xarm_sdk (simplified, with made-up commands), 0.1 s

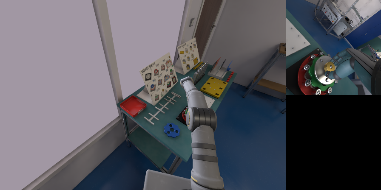R 566 -69 889, 0 0 -100, -47 -88 0, 28, tips 12 18 105, 18 59 106, 4 58 105. Base. Camera 21 176 1483, 72 15 -68, 20 -98 0
arm.set_servo_cartesian([565.9, -69.2, 889.3, -179.9, 0.1, -27.9])
arm.set_gripper_position(297)
arm.move_thumb(12.3, 18.1, 104.6)
arm.move_index(17.6, 59.4, 105.7)
arm.move_middle(3.6, 58.4, 105.0)
base.move(0.0, 0.0, 0.0)

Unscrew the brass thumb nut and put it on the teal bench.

arm.set_servo_cartesian([566.3, -69.4, 889.0, -180.0, 0.1, -12.9])
arm.set_gripper_position(134)
arm.move_thumb(13.3, 27.1, 102.6)
arm.move_index(17.6, 53.4, 103.7)
arm.move_middle(3.6, 58.4, 104.0)
